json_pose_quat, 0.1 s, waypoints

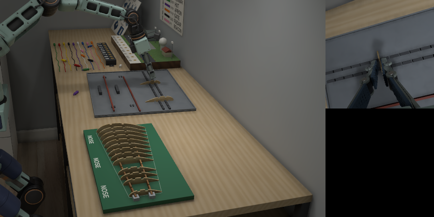R 717 232 909, 34 -2 -94, -6 -100 0, 11. Base. Camera 250 -1455 1537, 27 87 -42, 96 -28 3
{"arm": {"position": [0.717, 0.232, 0.909], "rotation": [0.004, 0.984, -0.028, 0.174], "gripper": 0.011}, "base": [0.000, 0.000, 0.000]}

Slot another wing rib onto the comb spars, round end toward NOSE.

{"arm": {"position": [0.717, 0.233, 0.892], "rotation": [0.002, 0.984, -0.027, 0.176]}}
